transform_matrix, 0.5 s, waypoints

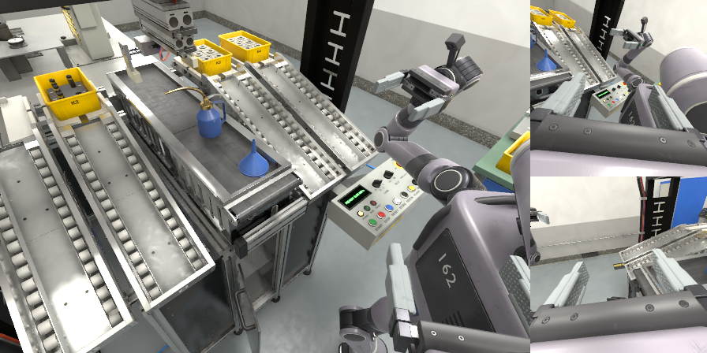R 240 -321 1293, 83 56 -7, 56 -82 11, 94. L 294 74 1320, -15 -98 -13, -98 13 17, 94. Camera 473 218 1568, 5 -71 -70, -99 -10 2
right matrix: -0.005 0.564 0.826 0.240 0.132 -0.818 0.560 -0.321 0.991 0.112 -0.070 1.293; gripper: 0.094
left matrix: 0.153 -0.977 -0.150 0.294 -0.151 0.127 -0.980 0.074 0.977 0.173 -0.128 1.320; gripper: 0.094

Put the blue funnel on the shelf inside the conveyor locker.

right matrix: 0.043 0.527 0.849 0.270 0.124 -0.846 0.519 -0.327 0.991 0.083 -0.102 1.273; gripper: 0.054
